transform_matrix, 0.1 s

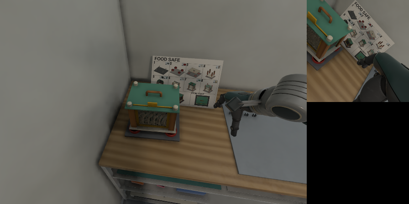R 413 -277 323, 0 0 -100, 100 4 0, 96, tips 15 -12 123, 24 105 125, 7 106 125, -10 40 66, -22 39 60. Base. Head -5 46. Camera 132 -12 716, 69 -5 -72, -8 -100 0
matrix: -0.035 0.999 0.004 0.413 0.999 0.035 0.003 -0.277 0.003 0.004 -1.000 0.323; gripper: 0.096; thumb: 0.015 -0.012 0.123; index: 0.024 0.105 0.125; middle: 0.007 0.106 0.125; ring: -0.010 0.040 0.066; little: -0.022 0.039 0.060
base: 0.000 0.000 0.000
head: -0.079 0.807

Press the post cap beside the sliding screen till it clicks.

done
